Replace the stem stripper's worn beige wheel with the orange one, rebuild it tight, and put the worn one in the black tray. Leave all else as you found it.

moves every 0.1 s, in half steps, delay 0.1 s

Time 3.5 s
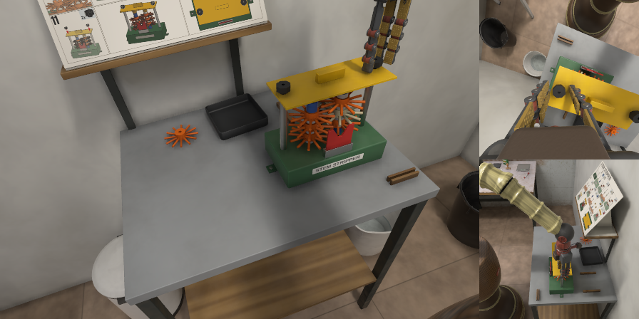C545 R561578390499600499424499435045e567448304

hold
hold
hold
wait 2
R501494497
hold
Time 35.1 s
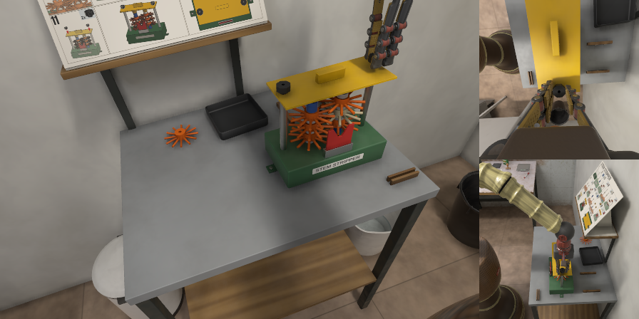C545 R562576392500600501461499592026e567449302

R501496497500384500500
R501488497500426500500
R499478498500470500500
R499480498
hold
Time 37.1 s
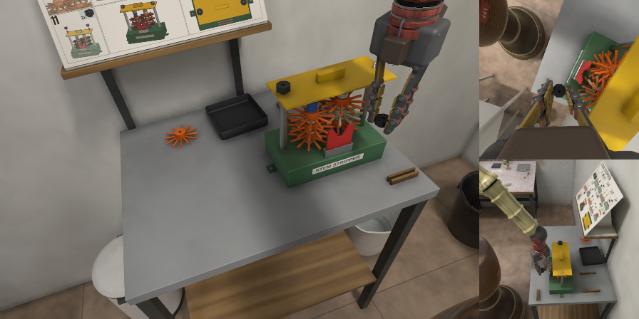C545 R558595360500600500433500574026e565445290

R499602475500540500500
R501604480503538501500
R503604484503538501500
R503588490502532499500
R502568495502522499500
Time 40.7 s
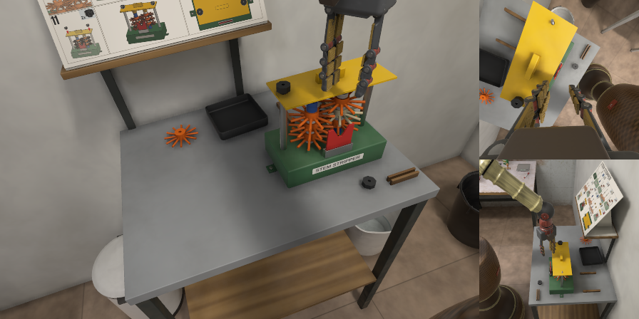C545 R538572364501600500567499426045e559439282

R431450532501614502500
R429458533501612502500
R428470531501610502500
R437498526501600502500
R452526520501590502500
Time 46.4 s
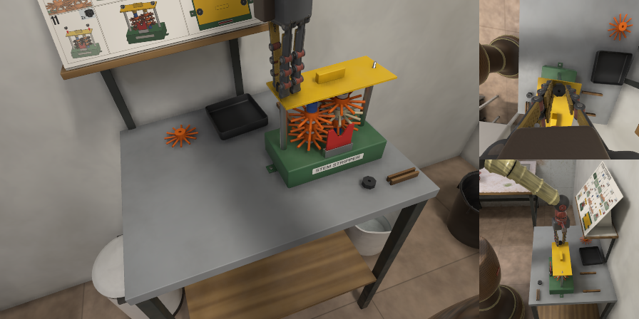C545 R513577376500600501441500581027e546447296

R504498499500376500500
R506498498500376500500
R506498498500402500515
R506498498500448500512
Re495496510
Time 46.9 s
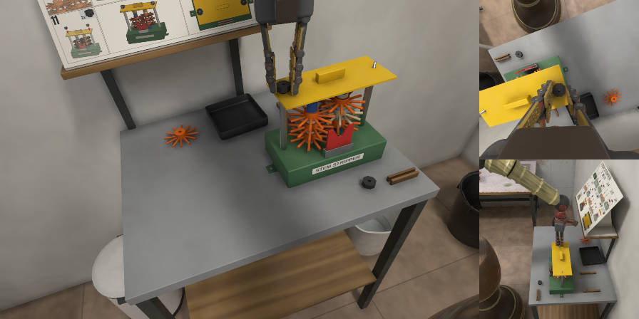C545 R512577376499600500401499490027e547447296

hold
hold
hold
hold
hold
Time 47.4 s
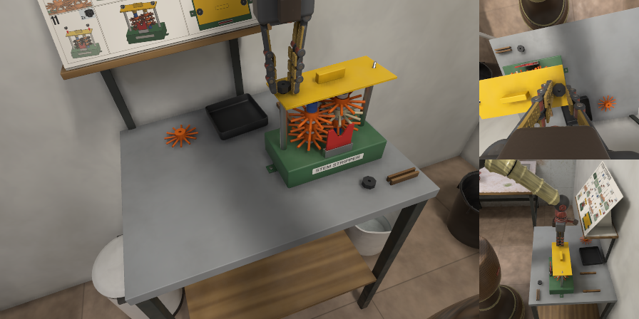C545 R512577375499600500401499483027e546447296

hold
hold
hold
hold
hold
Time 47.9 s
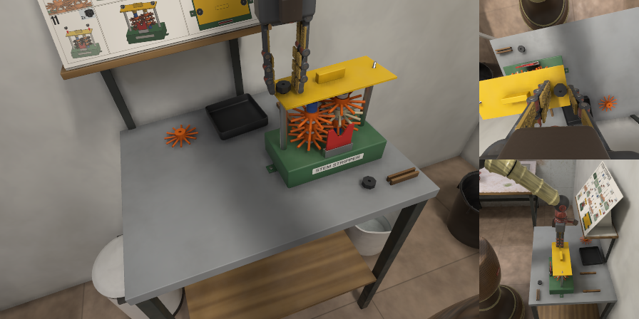C545 R512578375500600500401500483039e546447296

hold
R501496497501548502500
R501496497501594502500
R501496497500616500500
R503496497500618500500
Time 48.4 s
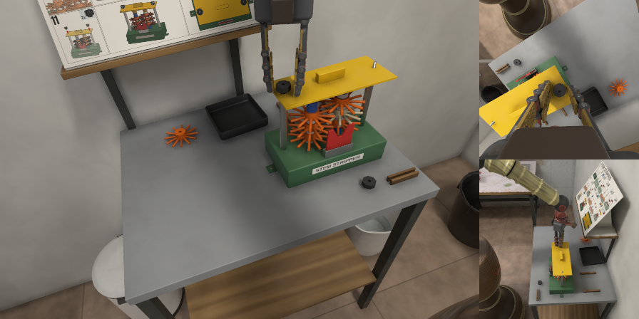C545 R512578376499600501403499525039e547447296

R501496497500620500500
R503496497500620500500
R503496497500618500500
R503498497500618500500
R502498499500618500500
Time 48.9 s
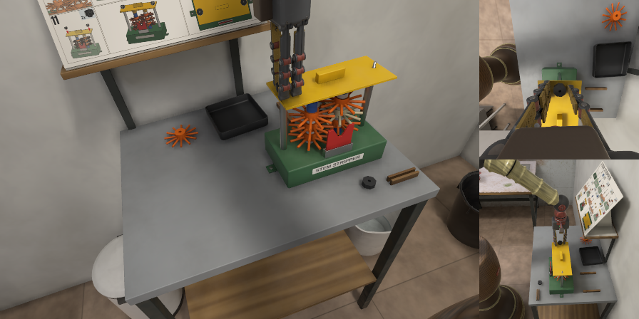C545 R513578376500600501475499597039e547447296

R502496499501618502500
R502496499501618502500
R504496499500618500500
R504496499500618500500
R502496499500618500500
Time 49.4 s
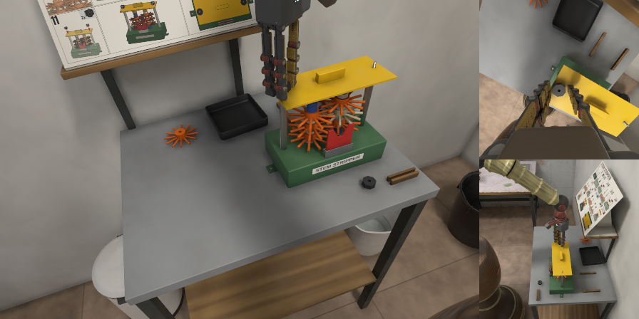C545 R514578375501600501572499570039e547447296

R502496499501618502500
R501498497501618502500
R503496497500620500500
R503496497498620501500
R502496499501618502500
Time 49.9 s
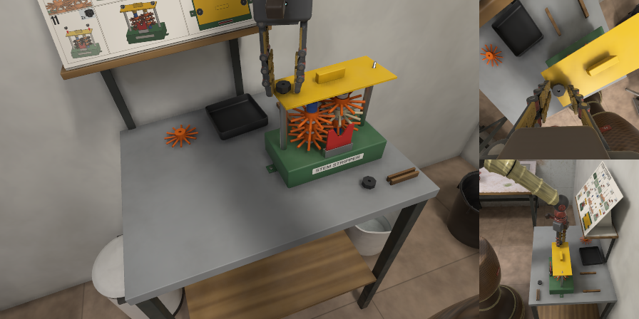C545 R514577374501600500596499471039e546447295

R502498499501618502500
R501496497500618500500
R503496497500618500500
R504496499500618500500
R504496499501618502500
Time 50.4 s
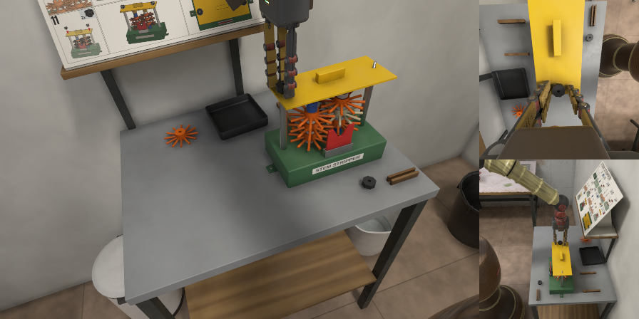C545 R513578374500600500523500403039e546447295

R502496499501618502500
R502498499501610502479
R502498499500572500500
R501498497500530500500
R501496497
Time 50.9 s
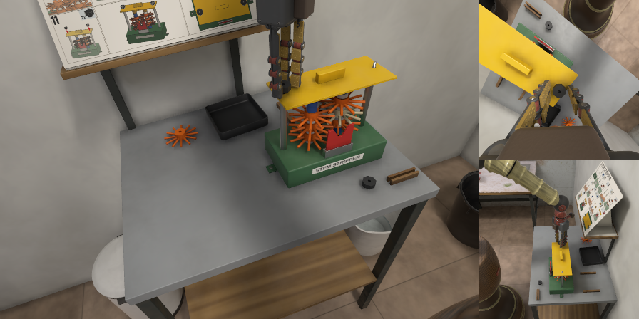C545 R512578375500600500442500419039e547447296

hold
hold
hold
hold
hold
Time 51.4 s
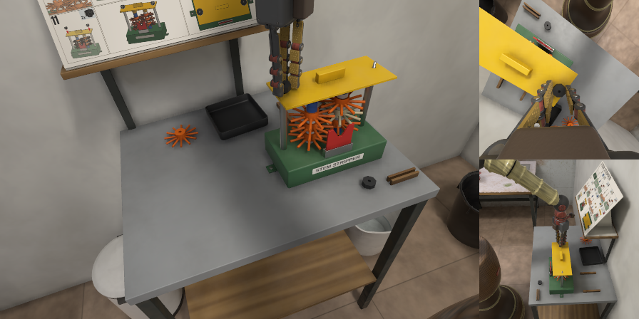C545 R512578375499600500442500419027e547447295

hold
R503496497500492500500
R503496497500452500500
R503496497500410500500
R503496497500386500500
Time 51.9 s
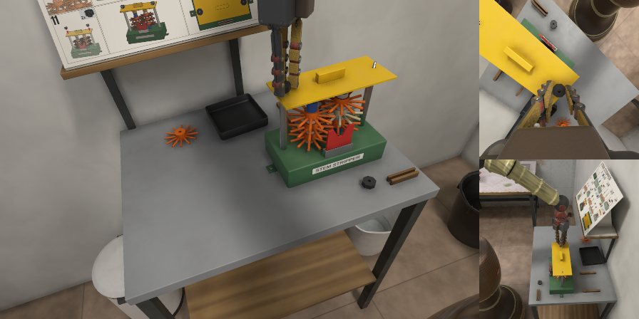C545 R512578374499600500460500408027e547447295

R503496497500380500500
R501496497500380500500
R503496497500380500500
R503496497500380500500
R503496497502380499500
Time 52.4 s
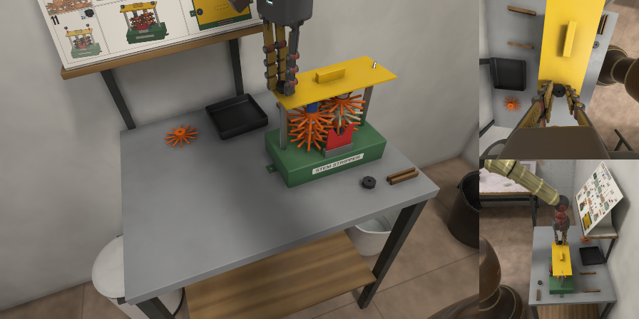C545 R513578374500600499560500420026e547447295

R503496497502380499500
R503496497500380500500
R503496497500382500500
R503496497500382500500
R503496497500380500500
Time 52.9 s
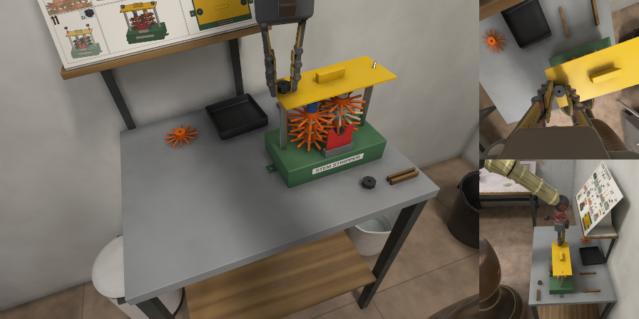C545 R514578375500600500599500512026e547447295

R505496496502380499500
R505496496502380499500
R505496496500380500500
R505496496499380498500
R503496497502380499500
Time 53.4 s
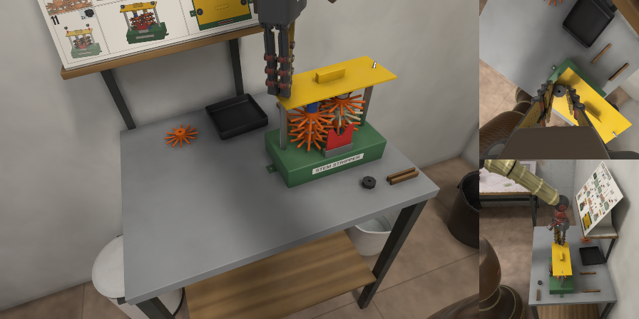C545 R513577376500600501538500593027e547447295

R505496496502380499500
R506496498502380499500
R506496498502380499500
R504496499502380499500
R504496499502380499500
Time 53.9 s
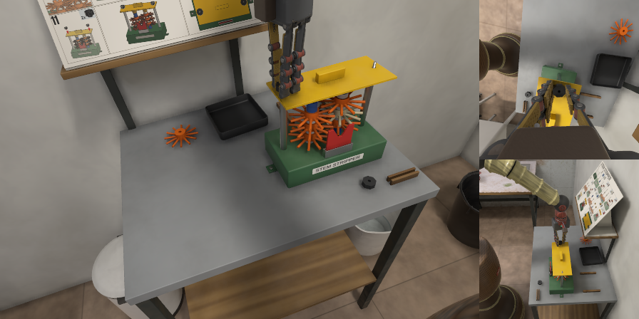C545 R512577376499600500438499578027e547447295

R504496499502380499500
R504496499502382499500
R504496499502390499515
R503496497502428499512
R503496497503470501500
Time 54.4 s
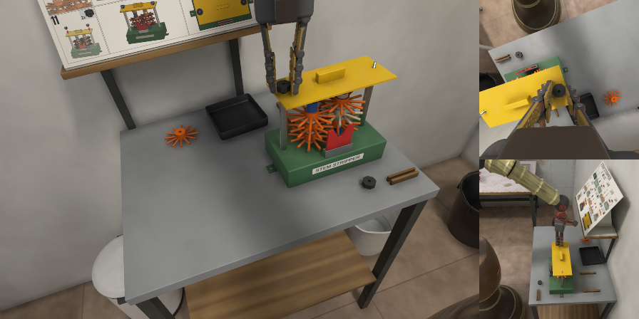C545 R512577375499600500401499489027e547447296

Re493498511
hold
R502498499
hold
hold
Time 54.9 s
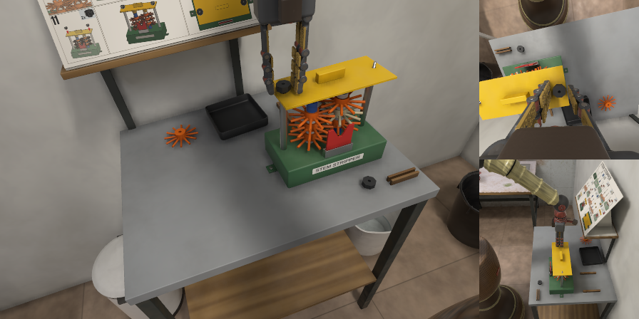C545 R512577375499600501401499483039e547446295

hold
R504496499500548500500
R504496499500594500500
R502496499500616500500
R502496499500618500500
R502496499500620500500
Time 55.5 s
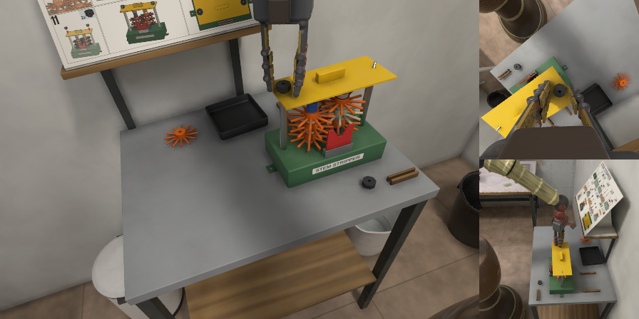C545 R512577376500600501406499535039e547447295

R504496499501618502500
R504496499501618502500
R504496499500618500500
R502498499498618501500
R502498499500618500500
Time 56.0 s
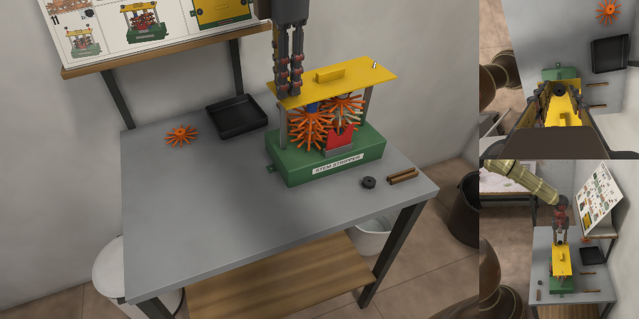C545 R513577376500600501485499599039e547447295

R502496499500620500500
R502494499501618502500
R502496499501618502500
R504496499500618500500
R503498497500618500500
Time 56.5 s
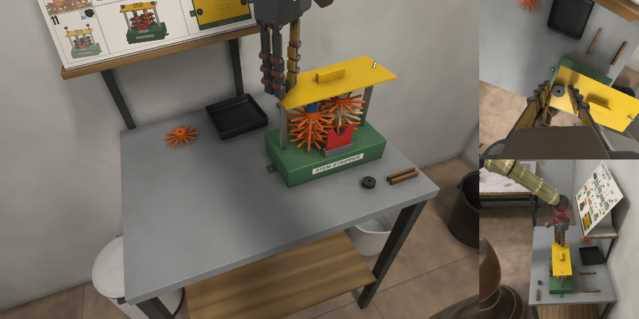C545 R514577376500600501579499562039e547447296

R503496497500618500500
R503496497501620502500
R502496499501620502500
R501498497501618502500
R501498497498618501500
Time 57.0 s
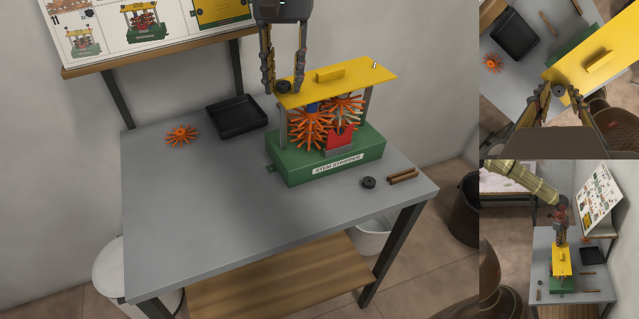C545 R514577375500600500592500461039e547447295

R503496497498618501500
R504496499500618500500
R504496499500618500500
R502496499501618502500
R502496499501618502500
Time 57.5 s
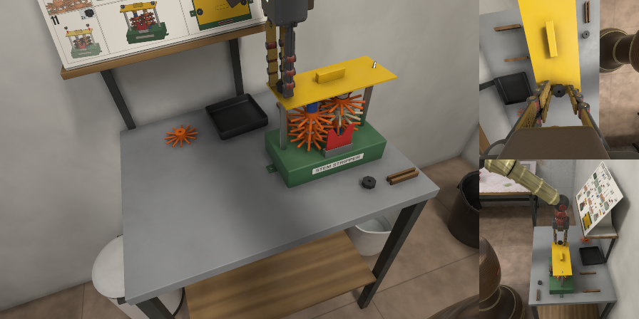C545 R513577374500600499512499401039e547447296

R503496497500610500479
R503496497500572500500
hold
hold
R502498499500500500500
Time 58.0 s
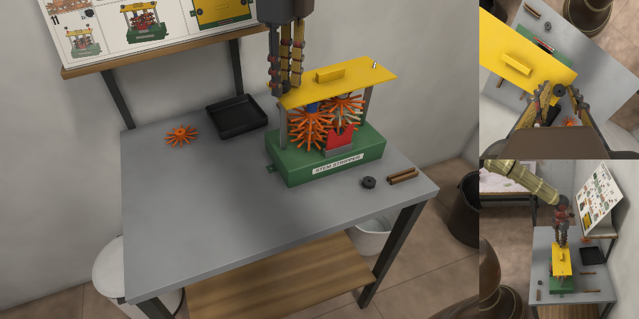C545 R512577375499600500442499419039e547447295

hold
Re495498510
R504496499
hold
hold
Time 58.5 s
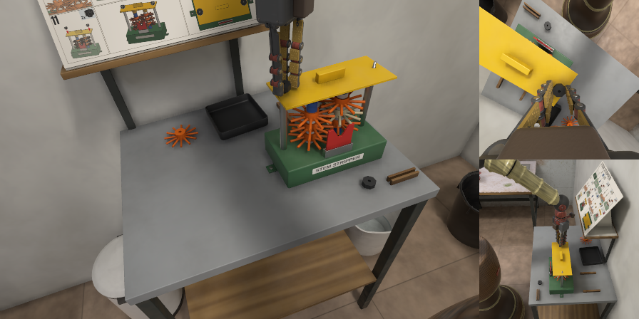C545 R512577375499600500442499419027e546447296

R504496499500492500500
R504496499500454500500
R504496499500410500500
R504496499502386499500
R504496499502382499500
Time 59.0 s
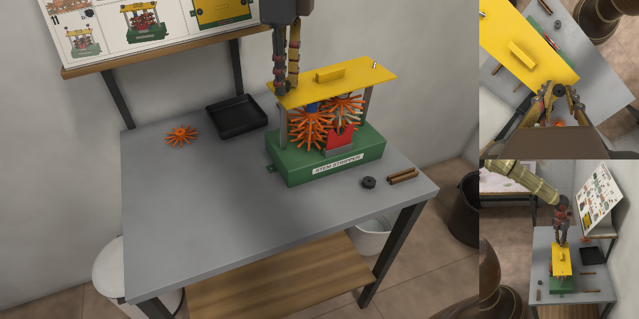C545 R512577374499600499470499405027e547447296

R504498499500382500500
R504498499500382500500
R504498499502380499500
R504498499502380499500
R504498499500382500500
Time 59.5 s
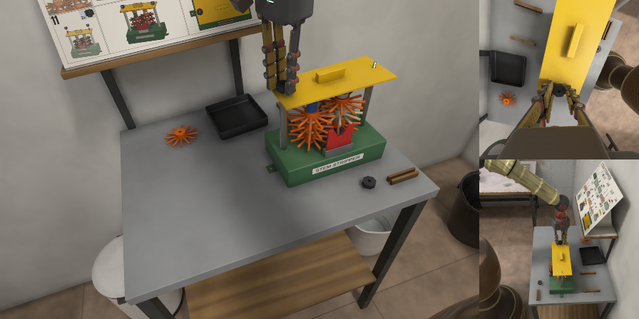C545 R513577374500600499568500427027e547447296

R504498499500382500500
R504498499500382500500
R504496499500380500500
R504498499500380500500
R504498499502382499500
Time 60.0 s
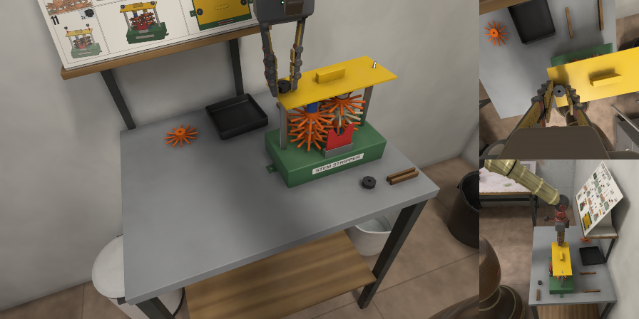C545 R514577375500600500597500524027e547447296

R504498499502382499500
R504498499500382500500
R504498499502382499500
R504498499502380499500
R504496500502380499500
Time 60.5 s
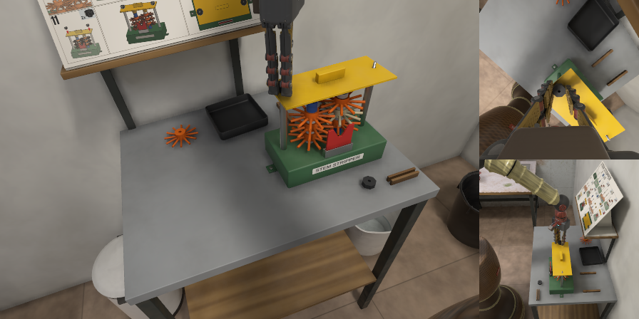C545 R513577376500600501528499596027e547447296

R504496500502382499500
R504496500502382499500
R506496500502382499500
R506496498502380499500
R504496499502380499500
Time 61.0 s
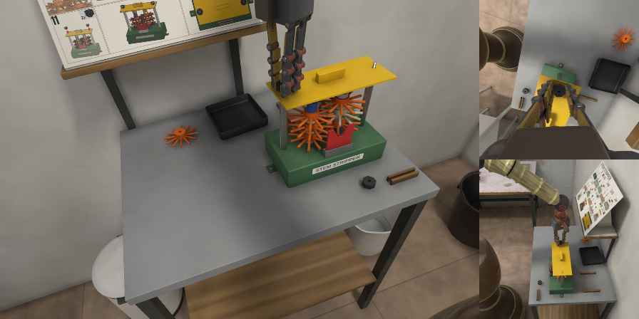C545 R512577376499600500430499571027e547447296

R504496499502382499500
R504496499502390499515
R504498499500428500512
R504498499500470500500
hold
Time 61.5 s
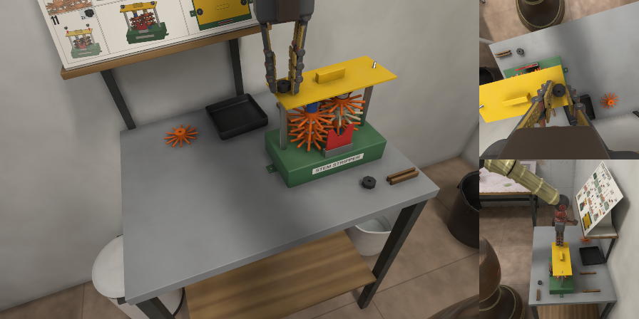C545 R512577375499600500401499486027e547447296

hold
hold
hold
hold
hold
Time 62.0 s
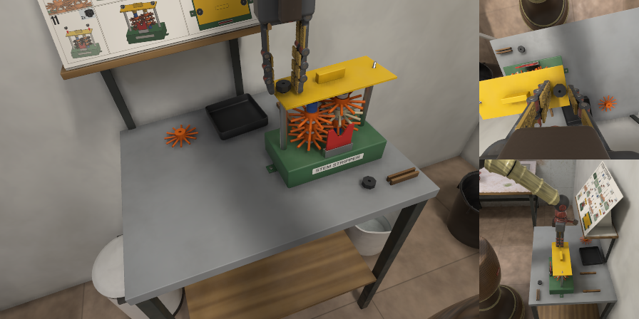C545 R512577375500600500401500483039e547447296

R504496499501548502500
R504496499501594502500
R504496499500616500500
R501496497500618500500
R501496497500620500500
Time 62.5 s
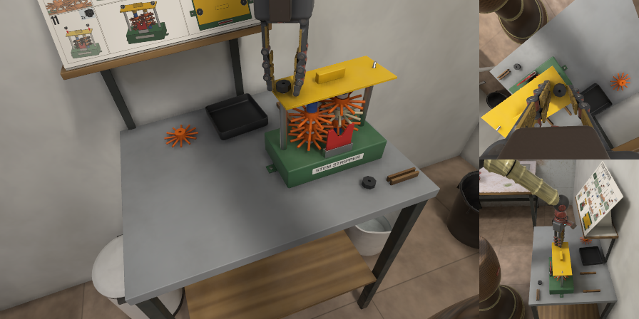C545 R513577376499600501406499535039e547447295

R501496497500620500500
R504498499500618500500
R504498499500618500500
R504498499500618500500
R502496499500618500500
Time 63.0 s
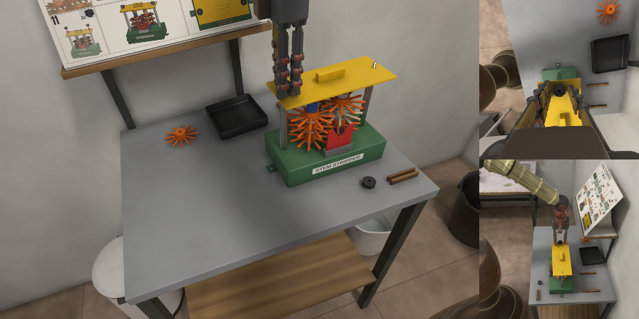C545 R513577376500600501485499599039e547447295

R502496499500618500500
R501496497501618502500
R503496497501618502500
R504496499500618500500
R502496499498618501500
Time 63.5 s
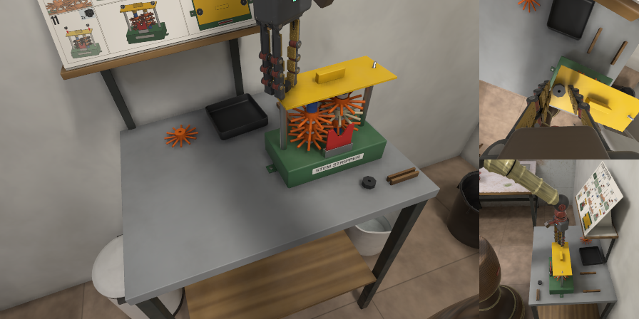C545 R514577375501600501579499562039e547447295

R502498499501618502500
R502496499501620502500
R503496497500620500500
R503496497500618500500
R503498497500618500500
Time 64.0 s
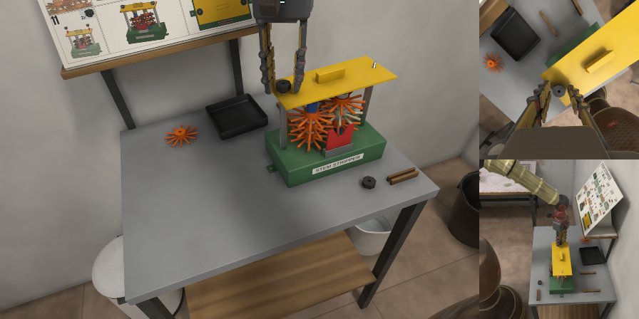C545 R514577375501600500592500461039e547447295

R504496499501618502500
R502496499501618502500
R502496499501618502500
R501496497500618500500
R501496497500618500500
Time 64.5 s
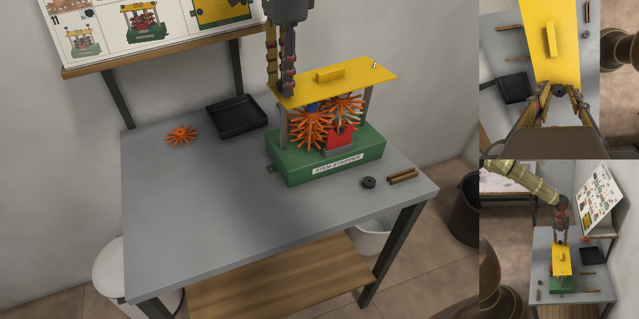C545 R513577374500600500512500401039e547447295

R501498497500610500479
R504498499501572502500
hold
R504496499500506500500
hold
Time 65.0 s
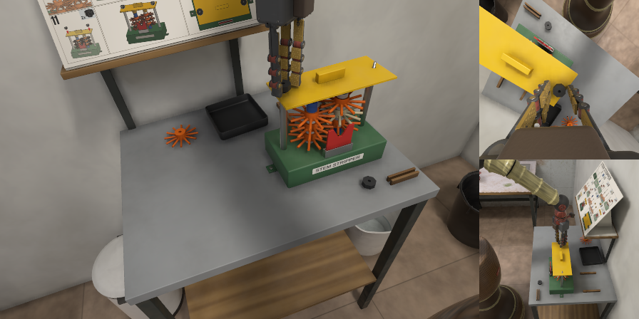C545 R512577375499600500442500419036e547447295

R501496497500500500500
R502496499
hold
hold
hold
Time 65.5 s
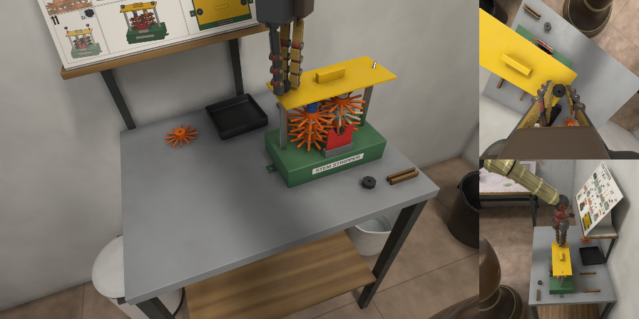C545 R512577374500600500442500419027e547447295

R502496499500492500500
R502496499500452500500
R502496499500410500500
R502496499500386500500
R502496499500382500500
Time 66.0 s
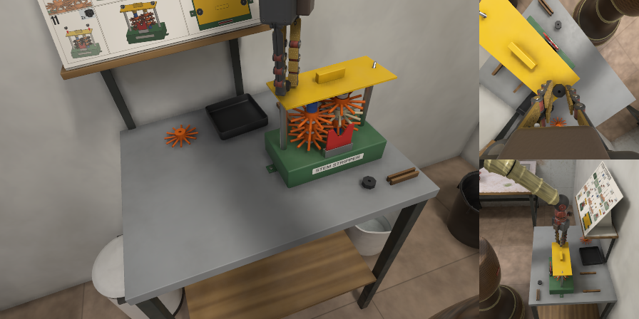C545 R513577374500600500470500405027e547447295

R501496497500382500500
R501496497500382500500
R501496497500380500500
R501496497500380500500
R503496497500382500500
